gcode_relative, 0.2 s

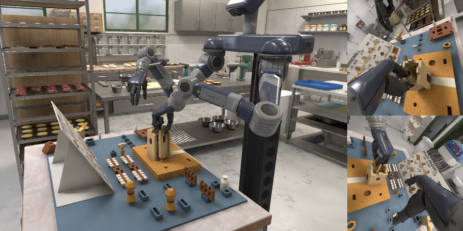R 521 -171 1162, 1 0 -100, 71 71 1, 96, tips 15 -12 123, 23 106 124, 6 106 125, -10 40 66, -21 39 60. L 501 40 1070, 0 -1 -100, -59 81 0, 6, tips 15 -36 124, 24 -56 125, 6 -57 125, -10 -43 56, -22 -41 51. Base. Camera 954 982 1448, -45 -85 -28, -88 47 1

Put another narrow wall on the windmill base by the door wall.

T1 G91 G1 X0.1 Y-0.4 Z-0.1
T2 G91 G1 X-0.4 Y-9.7 Z-0.2 A0.1 B-0.1 C-3.4 S0.0
